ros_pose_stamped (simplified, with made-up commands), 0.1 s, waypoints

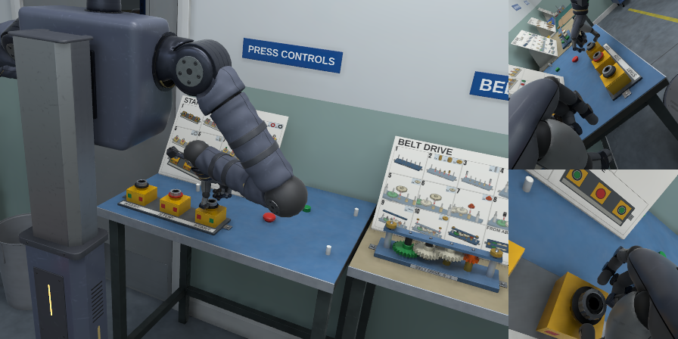R 320 -158 59, 0 0 -100, 98 -18 0, 31, tips 15 15 107, 16 78 107, 7 44 69, -10 41 61, -22 40 56. L 398 359 171, -5 -26 -97, 16 95 -26, 19, tips 15 -23 125, 15 -70 125, 6 -43 74, -10 -41 66, -22 -39 59. Camera -844 -676 700, 88 30 -38, 35 -93 8
right_pose: {position: {x: 0.3197, y: -0.1578, z: 0.0593}, orientation: {x: 0.767, y: 0.641, z: 0.001, w: 0.002}}
right_gripper: {position: 0.0312}
right_thumb: {thumb_x: 0.0153, thumb_y: 0.0150, thumb_z: 0.1074}
right_index: {index_x: 0.0162, index_y: 0.0782, index_z: 0.1070}
right_middle: {middle_x: 0.0066, middle_y: 0.0441, middle_z: 0.0695}
right_ring: {ring_x: -0.0099, ring_y: 0.0409, ring_z: 0.0612}
right_little: {little_x: -0.0215, little_y: 0.0396, little_z: 0.0557}
left_pose: {position: {x: 0.3979, y: 0.3593, z: 0.1709}, orientation: {x: -0.084, y: -0.988, z: 0.130, w: 0.012}}
left_gripper: {position: 0.0191}
left_thumb: {thumb_x: 0.0148, thumb_y: -0.0228, thumb_z: 0.1249}
left_index: {index_x: 0.0153, index_y: -0.0704, index_z: 0.1254}
left_middle: {middle_x: 0.0063, middle_y: -0.0433, middle_z: 0.0742}
left_ring: {ring_x: -0.0097, ring_y: -0.0407, ring_z: 0.0657}
left_little: {little_x: -0.0216, little_y: -0.0390, little_z: 0.0593}

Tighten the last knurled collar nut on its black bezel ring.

right_pose: {position: {x: 0.3197, y: -0.1580, z: 0.0592}, orientation: {x: 0.749, y: 0.662, z: 0.001, w: 0.002}}
right_gripper: {position: 0.0306}
right_thumb: {thumb_x: 0.0153, thumb_y: 0.0159, thumb_z: 0.1070}
right_index: {index_x: 0.0162, index_y: 0.0784, index_z: 0.1070}
right_middle: {middle_x: 0.0066, middle_y: 0.0439, middle_z: 0.0734}
right_ring: {ring_x: -0.0099, ring_y: 0.0411, ring_z: 0.0640}
right_little: {little_x: -0.0210, little_y: 0.0398, little_z: 0.0570}
left_pose: {position: {x: 0.3981, y: 0.3590, z: 0.1708}, orientation: {x: -0.084, y: -0.988, z: 0.130, w: 0.013}}
left_gripper: {position: 0.0192}
left_thumb: {thumb_x: 0.0149, thumb_y: -0.0229, thumb_z: 0.1250}
left_index: {index_x: 0.0152, index_y: -0.0698, index_z: 0.1254}
left_middle: {middle_x: 0.0064, middle_y: -0.0435, middle_z: 0.0734}
left_ring: {ring_x: -0.0097, ring_y: -0.0405, ring_z: 0.0651}
left_little: {little_x: -0.0213, little_y: -0.0392, little_z: 0.0586}
